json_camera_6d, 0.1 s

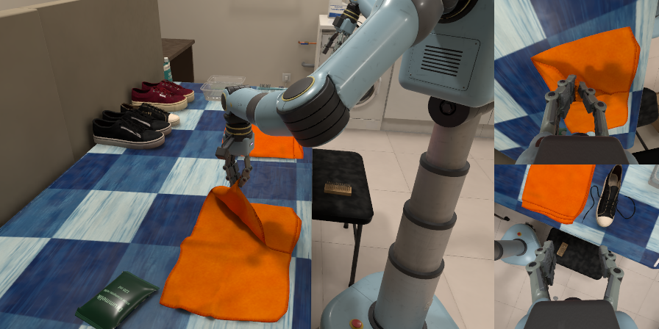R 325 -432 1489, -43 83 36, -27 -50 82, 75. L -22 48 1003, -1 87 49, 90 22 -38, 3. Camera 1391, 1 -87 -49
{"right": {"position": [0.325, -0.432, 1.489], "rotation": [-0.861, -0.256, -0.440, -0.275, -0.496, 0.824], "gripper": 0.075}, "left": {"position": [-0.022, 0.048, 1.003], "rotation": [0.437, -0.436, 0.787, 0.900, 0.219, -0.378], "gripper": 0.003}}

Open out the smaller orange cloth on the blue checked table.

{"right": {"position": [0.325, -0.432, 1.489], "rotation": [-0.861, -0.256, -0.441, -0.275, -0.496, 0.824], "gripper": 0.075}, "left": {"position": [-0.006, 0.009, 1.015], "rotation": [0.291, -0.466, 0.835, 0.957, 0.141, -0.254], "gripper": 0.000}}
